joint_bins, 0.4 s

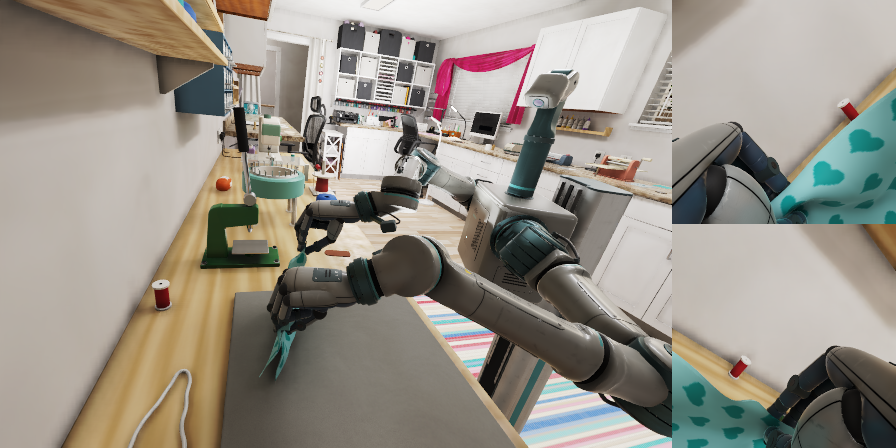R joints 114 -21 84 65 28 88 -120, 541 302 147, 42 8 -90, 89 16 43, 1, tips 17 38 120, 25 53 120, 6 53 122, -8 29 64, -17 31 57. L joints 117 108 79 115 -99 -56 39, 520 495 113, 42 8 -91, -89 -17 -42, 1, tips 16 -30 121, 22 -45 118, 6 -46 122, -8 -29 64, -17 -31 56. Torso joints 627. Camera 402 848 431, 13 -92 -37, -98 -19 11

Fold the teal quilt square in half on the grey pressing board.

128 128 128 128 128 128 128 0 128 128 128 128 128 128 128 128 128 128 128 128 128 128 128 128 128 128 128 128 128 128 0 128 128 128 128 128 128 128 128 128 128 128 128 128 128 128 128
